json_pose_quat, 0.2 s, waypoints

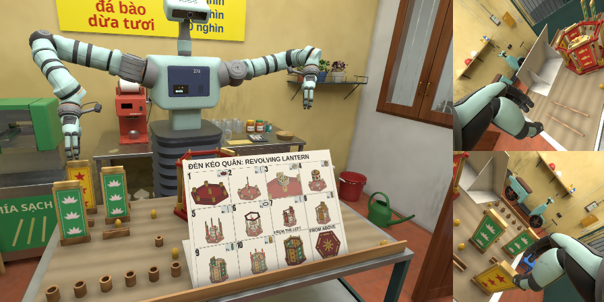R 359 -437 221, 5 0 -100, 100 -8 5, 34, tips 13 16 104, 18 63 105, 3 63 106. L 409 366 350, 0 0 -100, -87 50 0, 29, tips 12 -19 104, 17 -60 106, 3 -60 105. Base. Camera 1237 -321 510, -87 38 -33, 39 92 3
{"right": {"position": [0.359, -0.437, 0.221], "rotation": [0.018, 0.736, 0.676, 0.016], "gripper": 0.034, "thumb": [0.013, 0.016, 0.104], "index": [0.018, 0.063, 0.105], "middle": [0.003, 0.063, 0.106]}, "left": {"position": [0.409, 0.366, 0.350], "rotation": [0.001, -0.501, 0.866, -0.001], "gripper": 0.029, "thumb": [0.012, -0.019, 0.104], "index": [0.017, -0.060, 0.106], "middle": [0.003, -0.060, 0.105]}, "base": [0.000, 0.000, 0.000]}

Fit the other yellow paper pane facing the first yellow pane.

{"right": {"position": [0.358, -0.436, 0.211], "gripper": 0.035, "middle": [0.003, 0.062, 0.105]}, "left": {"position": [0.410, 0.366, 0.350], "rotation": [0.001, -0.497, 0.868, 0.000], "thumb": [0.012, -0.018, 0.104]}}
